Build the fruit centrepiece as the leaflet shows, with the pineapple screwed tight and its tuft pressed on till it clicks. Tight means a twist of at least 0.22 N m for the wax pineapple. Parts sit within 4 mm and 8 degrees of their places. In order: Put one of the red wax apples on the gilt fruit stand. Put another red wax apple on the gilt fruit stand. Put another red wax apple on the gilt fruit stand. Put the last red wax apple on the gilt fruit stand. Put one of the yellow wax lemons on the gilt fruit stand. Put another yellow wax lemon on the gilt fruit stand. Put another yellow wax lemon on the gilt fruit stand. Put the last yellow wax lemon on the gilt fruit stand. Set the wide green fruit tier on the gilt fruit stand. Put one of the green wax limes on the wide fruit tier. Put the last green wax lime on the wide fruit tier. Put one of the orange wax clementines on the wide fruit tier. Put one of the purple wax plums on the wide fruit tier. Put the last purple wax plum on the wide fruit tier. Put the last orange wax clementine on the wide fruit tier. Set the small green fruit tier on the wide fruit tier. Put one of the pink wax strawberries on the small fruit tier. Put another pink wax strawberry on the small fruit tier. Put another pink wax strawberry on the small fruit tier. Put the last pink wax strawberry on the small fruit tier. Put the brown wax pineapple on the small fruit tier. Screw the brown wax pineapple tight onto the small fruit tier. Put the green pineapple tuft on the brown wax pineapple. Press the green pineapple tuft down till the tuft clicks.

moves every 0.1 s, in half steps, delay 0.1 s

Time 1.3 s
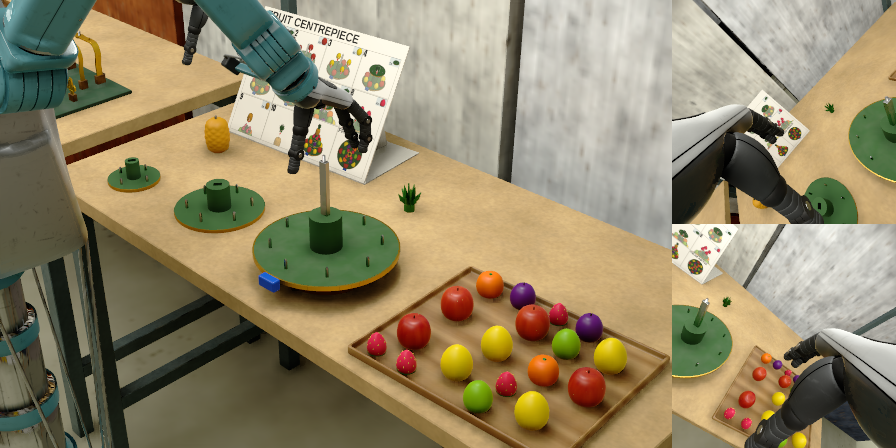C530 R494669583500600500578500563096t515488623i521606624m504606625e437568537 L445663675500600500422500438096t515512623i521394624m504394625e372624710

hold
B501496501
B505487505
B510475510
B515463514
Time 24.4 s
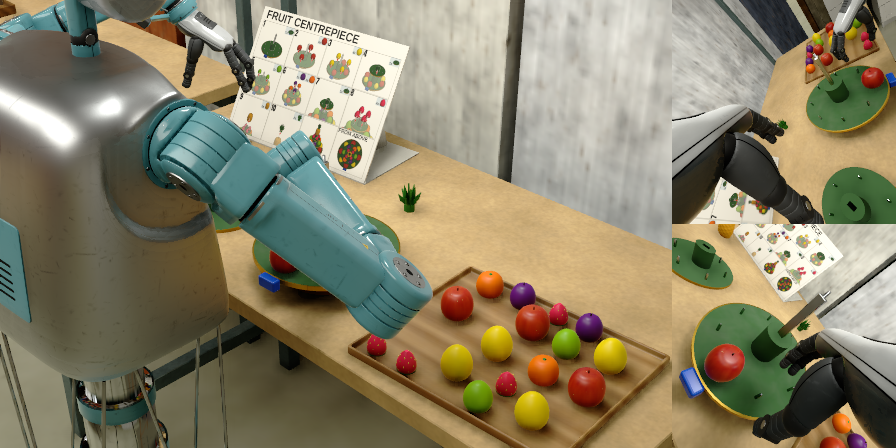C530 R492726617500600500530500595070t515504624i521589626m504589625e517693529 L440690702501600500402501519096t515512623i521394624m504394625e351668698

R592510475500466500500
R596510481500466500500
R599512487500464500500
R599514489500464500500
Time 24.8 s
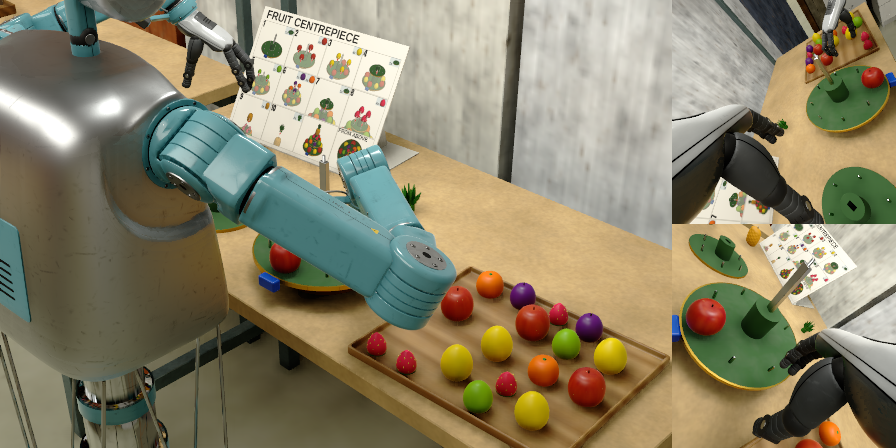C530 R510728612501600500509500600070t515504624i521589626m504589625e520682518 L440690702501600500402501519096t515512623i521394624m504394625e351668698

R597514491502466500500
R595514491502466500500
R595518493500464500500
R593524495498464500500
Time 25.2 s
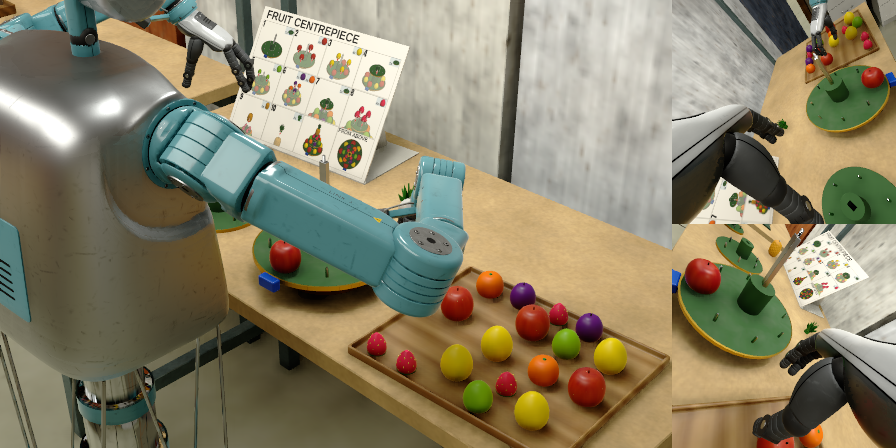C530 R533731610500600500480500598070t515504624i521589626m504589625e523676518 L440690702501600501402501519096t515512623i521394624m504394625e351668698

R577542496500466500500
R558562496500468500500
R534570497500480498500
R516568497
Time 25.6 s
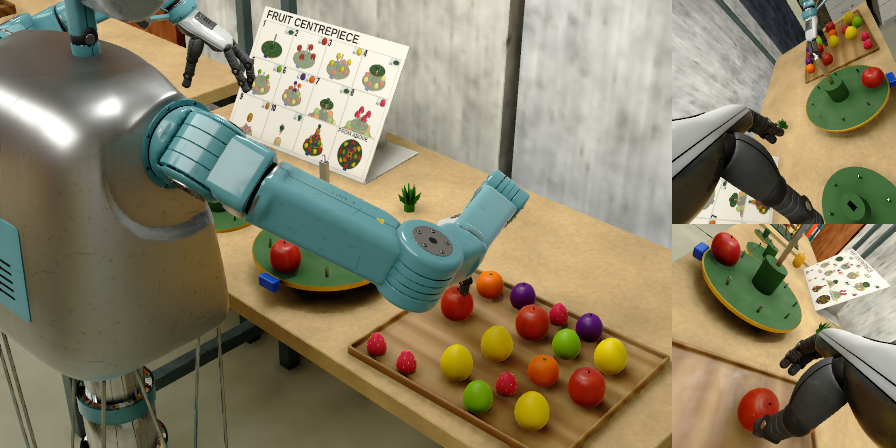C530 R546743609499600501460499592070t515504624i521589626m504589625e523683528 L440690702501600501402500519096t515512623i521394624m504394625e351668698

R506558496
R502546496
R500526498
hold
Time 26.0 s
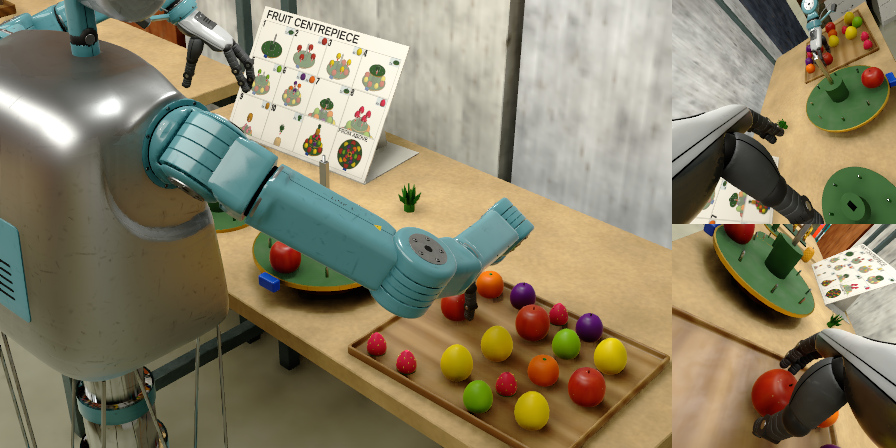C530 R547752608500600500460500592070t515504624i521589626m504589625e522686530 L440690702501600500402501519096t515512623i521394624m504394625e351668698

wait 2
Rt500504500i500498500m500497500
Rt500506500i500496500m500495500
Ri500496500
Rt500505500i500496500m500495500
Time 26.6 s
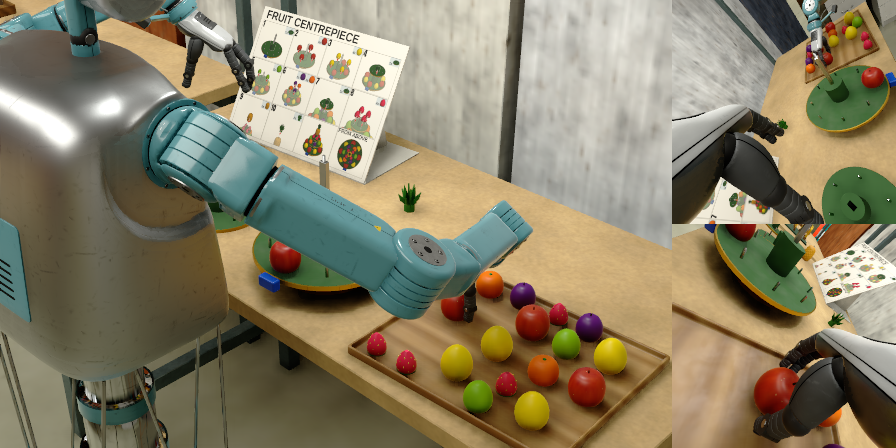C530 R546752608500600500460500592063t515508624i521587626m504586625e521687531 L440690702501600500402501519096t515512623i521394624m504394625e351668698

Rt500505500i500496500m500495500
Ri500495500m500495500
Rt500504500i500495500m500495500
Rt500504500i500495500m500495500
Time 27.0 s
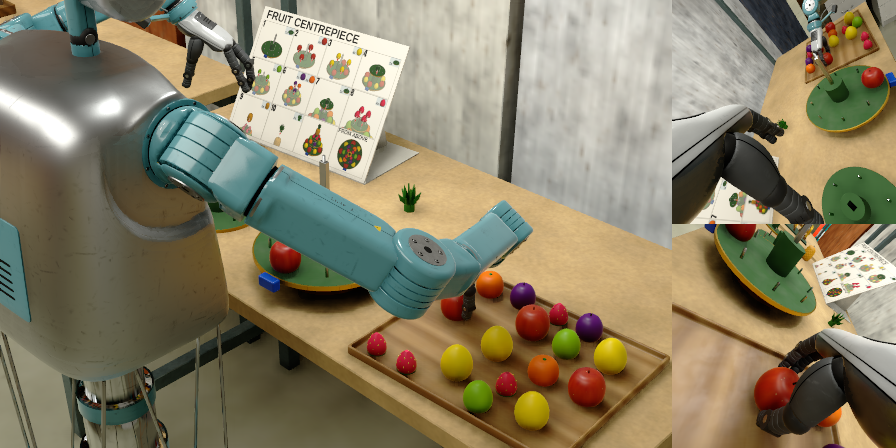C530 R546752608500600500460500592053t515513624i521581626m504580625e521687531 L440690702501600500402501519096t515512623i521394624m504394625e351668698

Rt500499500i500495500m499500500
Rt500504500i500497500m500499500
Rt501515498i500492499m500496499
Rt502526495i500487497m500492498
Rt502527494i499484497m500492498
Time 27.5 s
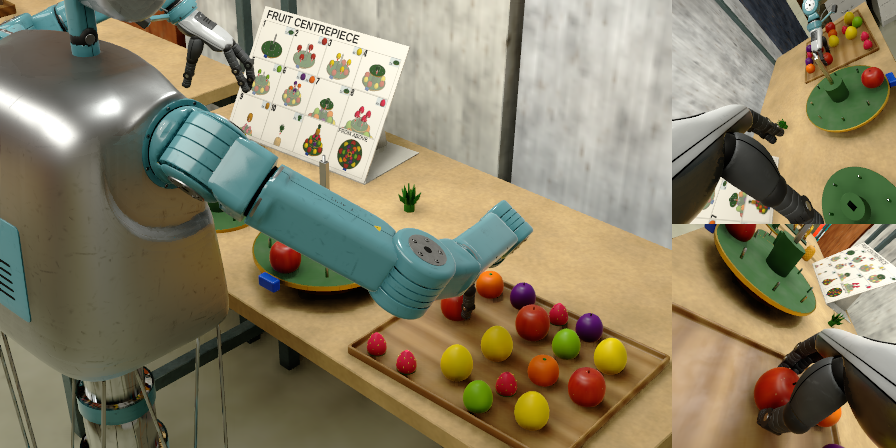C530 R546752608500600500460500592048t515515624i521578625m504578625e521687531 L440690702501600500402501519096t515512623i521394624m504394625e351668698

R500498500t502527494i499482497m500489498
R500482500i499482497
R500464500
R502446500
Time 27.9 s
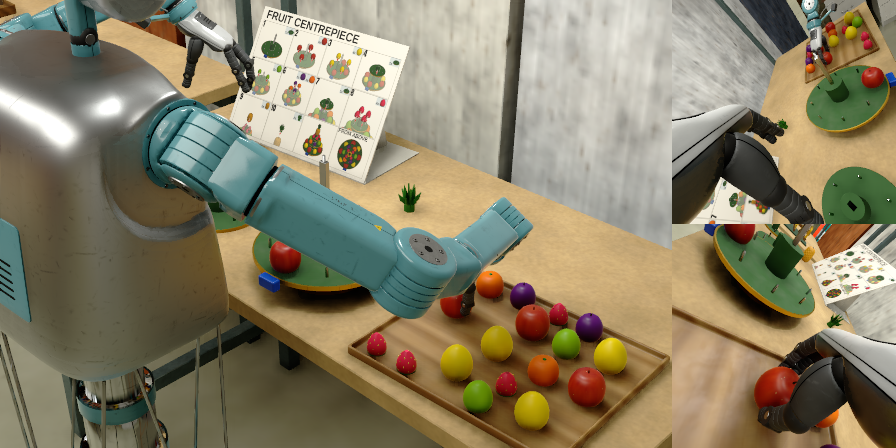C530 R546750608500600500460500592047t516516624i521578625m503578625e522686530 L440690702501600500402501519096t515512623i521394624m504394625e351668698

R500434504
R493424514500498500500
R484422527
R468438550500496502500
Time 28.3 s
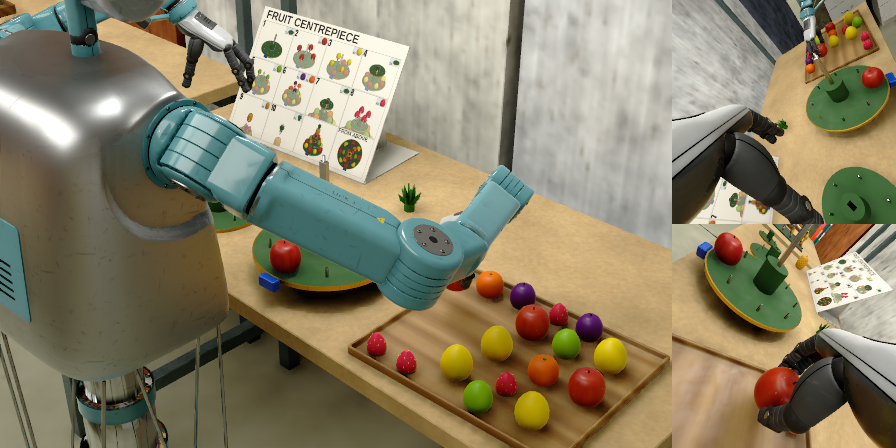C530 R545734611501600500459500591047t516516624i521578625m503577625e524680528 L440690702501600500402501519096t515512623i521394624m504394625e351668698

R455460567500496502500
R448482576500496500500e506504553
R448494578
R446500580500496500500
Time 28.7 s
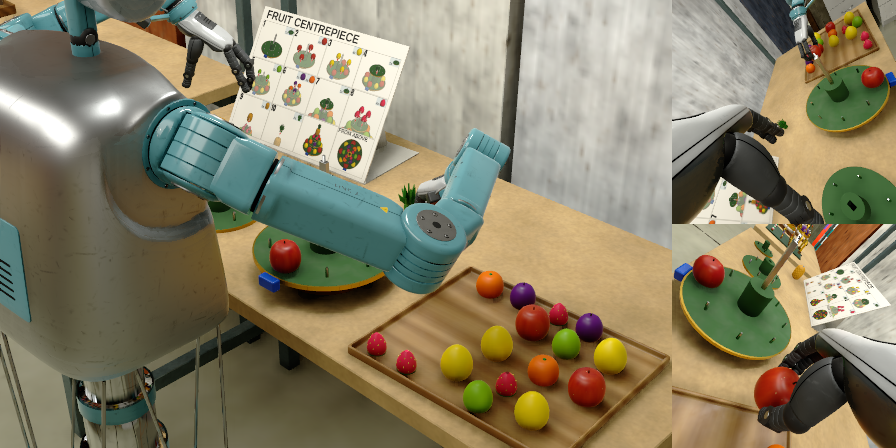C530 R536728624500600500457500590047t516516624i521578625m503577625e525680536 L440690702501600500402500519096t515512623i521394624m504394625e351668698

R446500582
R446498582500496500500
R444494580t500527494
R444496580502496500500
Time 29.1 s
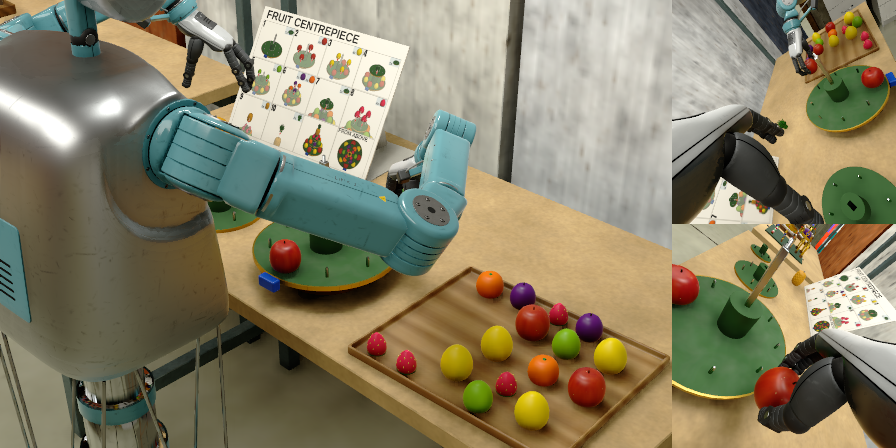C530 R525728642500600499455501589047t516516624i521578625m503577625e524683551 L440690702501600501402500519096t515512623i521394624m504394625e352668698

R446498580502496500500
R448502578
R452504575500498500500
R459514561
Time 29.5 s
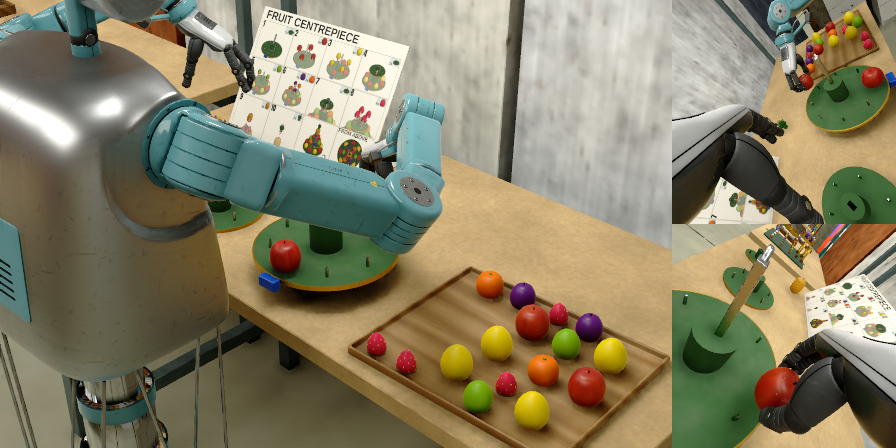C530 R513728661500600500453500588047t514516624i521578625m503578625e518684571 L440690702501600501402500519096t515512623i521394624m504394625e352668698

R469524544
R482532525
R493530512
R500520502
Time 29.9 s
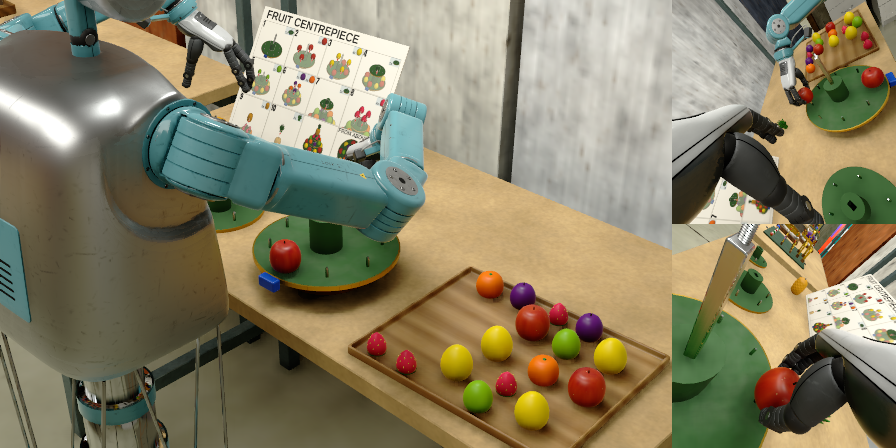C530 R509733667500600500452500588047t514516624i521578625m503578625e515685577 L440690702501600500402500519096t515512623i521394624m504394625e352668698

R500508500
hold
hold
R498500498t503527494m501490497
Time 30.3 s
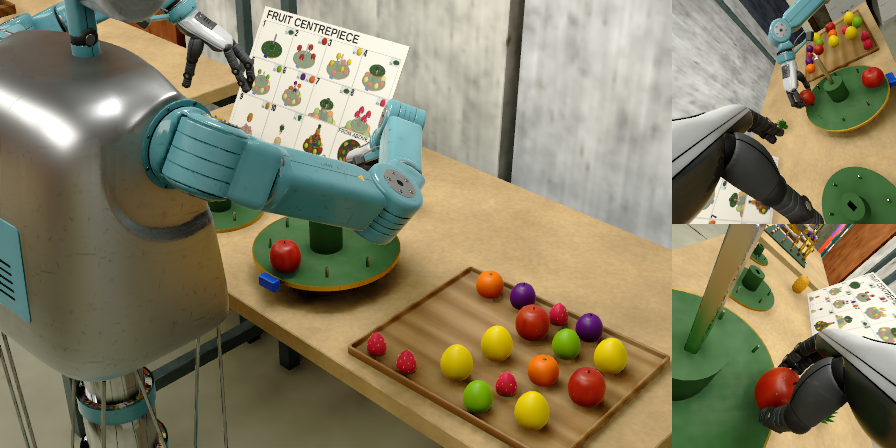C530 R509735667500600500452500588047t514516624i521578625m503578625e514686577 L440690702501600500402501519096t515512623i521394624m504394625e352668698

R498502498
R498504498
R498508500
R500510500
